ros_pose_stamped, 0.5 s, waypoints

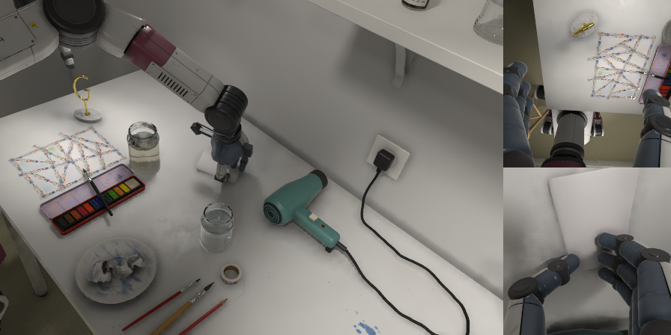R 735 -450 761, 25 10 -96, 90 35 27, 19, tips 0 -17 142, 23 21 147, 0 19 146, -23 20 147. L 525 -56 973, 0 0 -100, 0 -100 0, 126, tips 0 76 145, 23 -74 147, 0 -74 147, -23 -74 147. Camera 174 -947 1481, 58 45 -68, 69 -71 13
right_pose: {position: {x: 0.7348, y: -0.4496, z: 0.7608}, orientation: {x: 0.559, y: 0.818, z: 0.111, w: 0.078}}
right_gripper: {position: 0.0192}
right_thumb: {thumb_x: 0.0000, thumb_y: -0.0174, thumb_z: 0.1425}
right_index: {index_x: 0.0230, index_y: 0.0212, index_z: 0.1469}
right_middle: {middle_x: 0.0000, middle_y: 0.0195, middle_z: 0.1463}
right_ring: {ring_x: -0.0230, ring_y: 0.0198, ring_z: 0.1468}
left_pose: {position: {x: 0.5254, y: -0.0560, z: 0.9735}, orientation: {x: 1.000, y: 0.000, z: 0.000, w: 0.002}}
left_gripper: {position: 0.1261}
left_thumb: {thumb_x: 0.0000, thumb_y: 0.0757, thumb_z: 0.1449}
left_index: {index_x: 0.0230, index_y: -0.0741, index_z: 0.1465}
left_middle: {middle_x: 0.0000, middle_y: -0.0741, middle_z: 0.1465}
left_ring: {ring_x: -0.0230, ring_y: -0.0741, ring_z: 0.1465}

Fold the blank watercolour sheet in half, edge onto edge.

right_pose: {position: {x: 0.7381, y: -0.4482, z: 0.7433}, orientation: {x: 0.559, y: 0.818, z: 0.114, w: 0.076}}
right_gripper: {position: 0.0336}
right_thumb: {thumb_x: 0.0000, thumb_y: -0.0320, thumb_z: 0.1487}
right_index: {index_x: 0.0230, index_y: 0.0168, index_z: 0.1465}
right_middle: {middle_x: 0.0000, middle_y: 0.0198, middle_z: 0.1464}
right_ring: {ring_x: -0.0230, ring_y: 0.0207, ring_z: 0.1471}
left_pose: {position: {x: 0.5277, y: -0.0572, z: 0.9728}, orientation: {x: 1.000, y: 0.000, z: 0.000, w: 0.001}}
